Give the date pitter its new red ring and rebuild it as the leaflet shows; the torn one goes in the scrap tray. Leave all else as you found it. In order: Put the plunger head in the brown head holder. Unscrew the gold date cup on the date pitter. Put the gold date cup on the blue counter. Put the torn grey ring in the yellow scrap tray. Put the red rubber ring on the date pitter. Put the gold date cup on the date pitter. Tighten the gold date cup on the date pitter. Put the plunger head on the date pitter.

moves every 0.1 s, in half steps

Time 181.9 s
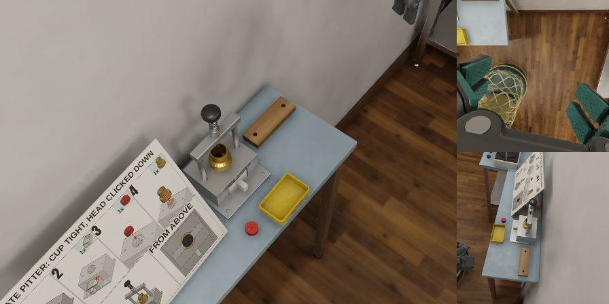C560 R576691436500600500586500552112e660591361

hold
R492502497501496502500
R481506493502492504500
R467512486503486505500
R454516482505478506500
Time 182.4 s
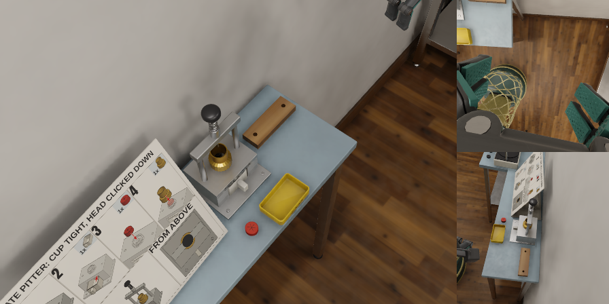C560 R570692434497600501581502559112e660592362

R448518478506474508500
R445520477505474511500
R445518477505474511500
R443518478505472511500
R442518478505472511500
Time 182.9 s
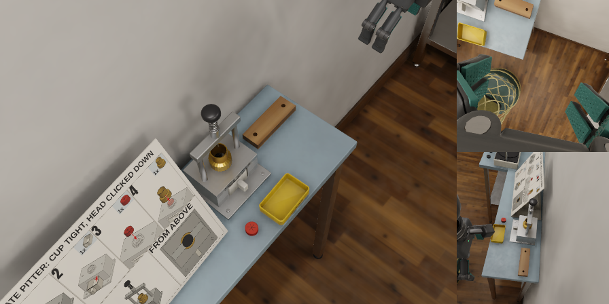C560 R555698428488599505563504578112e658593367

R444518479505474511500
R446518479505474511500
R446516474505474511500e492512530
R445518472505474511500
R444520475505474511500
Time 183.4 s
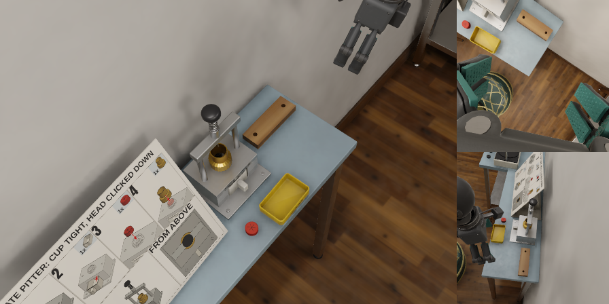C560 R540703422478597505541505591112e654596374

R443522478505474511500
R441524477505472511500
R441524477505472511500
R444522479505474511500
R446520479505474511500
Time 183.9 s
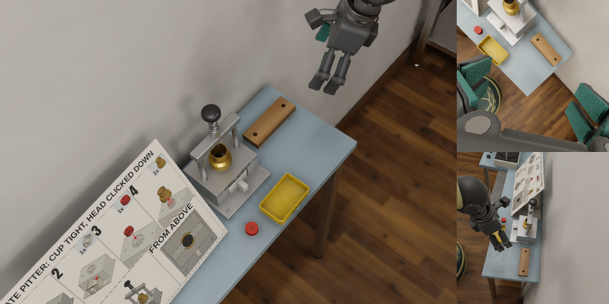C560 R525709416468595503516502599112e648601383

R445518477505474511500
R456516481504478509500
R469510486503484505500
R485504491502492504500
hold
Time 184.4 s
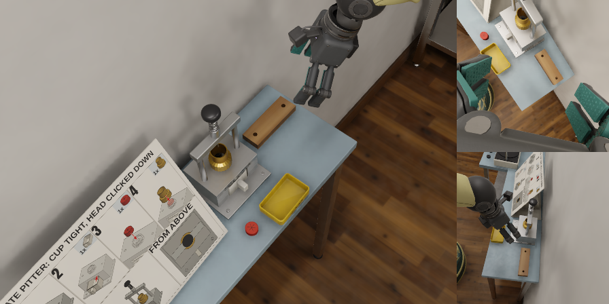C560 R516712412463593501501500600112e643604389

R499500498
hold
R500500500500500500460
R496500500498496501460
R487502501497492503460
R478506504497484508460
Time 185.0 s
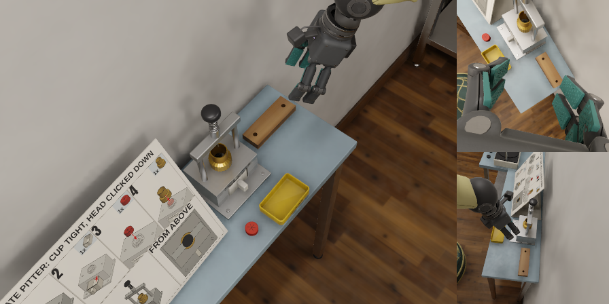C560 R514712412461592498497501600065e643606392

R468510502497476512477
R462512500495472513500
R460512499495472513500e504564580
R462510498495472513500
R463508497495472513500
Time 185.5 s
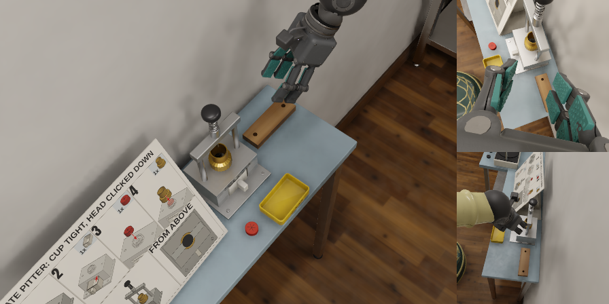C560 R504715412453587483471503596056e643621411

R464510499496472515500
R463512502494472516500
R463514502493472514500
R463512502495472513500
R463512497495472513500
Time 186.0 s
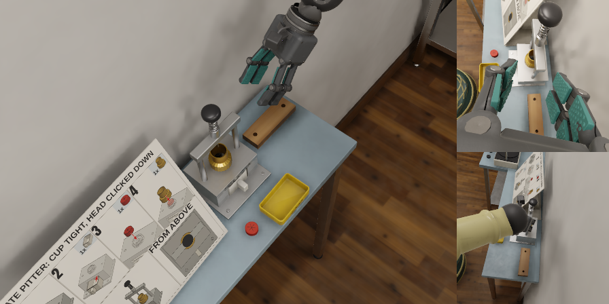C560 R494718412449579466446502584056e640640427

R463510495493472514500
R456514491493472514500
R447520480492470512500
R451520474493476508500
R465514481494484505500
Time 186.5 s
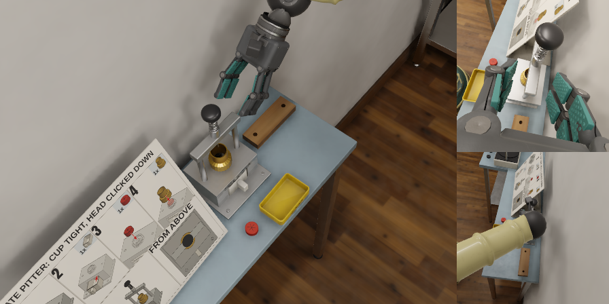C560 R482723408453572449427500568056e629660436

R484504490495492504500
hold
hold
hold
hold
R497502499500500500488
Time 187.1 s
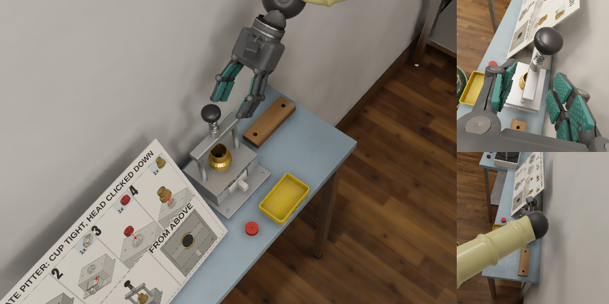C560 R481723408453571447425500567056e627663437

R493506494
R488514488
R481524482
R477534478
R475540474
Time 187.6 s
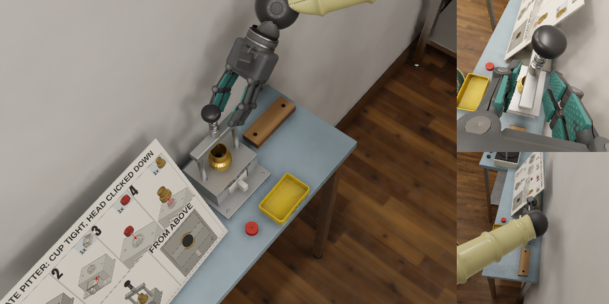C560 R477728404453571447425500567044e622665437

R475540474
R476538476
R476536476
R481528482
R488516488
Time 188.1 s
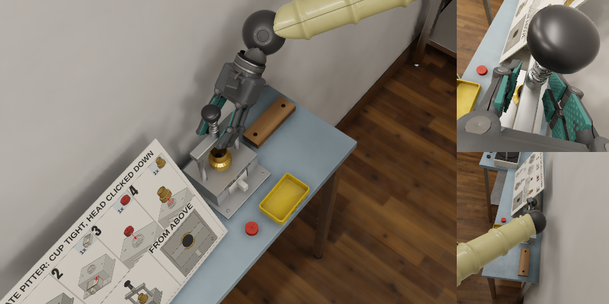C560 R470738398453571447425501567044e614669436

R495506494
hold
hold
R503498501500500500460
R503498501500500500460
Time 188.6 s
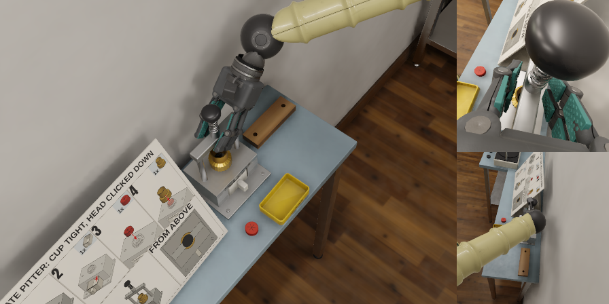C560 R470739397453571447425500567037e614669436

R502498499500500500463
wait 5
R500496500
R500494500
R500490500
R500484500e504498500
R502480499
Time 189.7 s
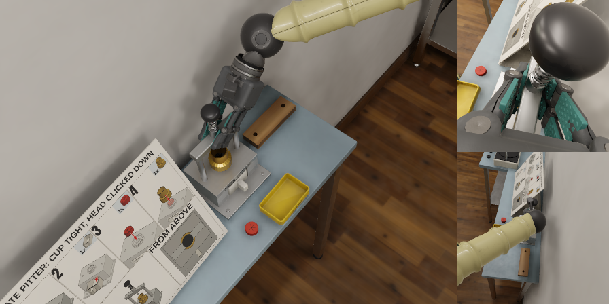C560 R470739397454571447425501567023e614668435

R502476499501500502500
R502478499
R503484501
R501492502
R498490501
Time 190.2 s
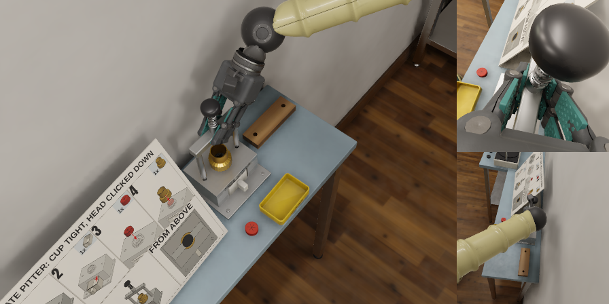C560 R470734398453571448426500567023e615667435

R499488498
R501486497
R502486499
R502486499
R499488498
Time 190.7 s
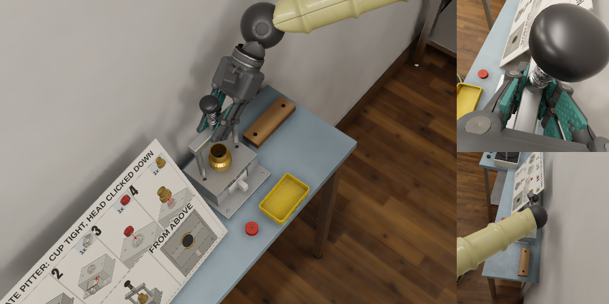C560 R470731397453571447425500567023e615665434

R499488498
R500488500
R501490502
R501492502
hold
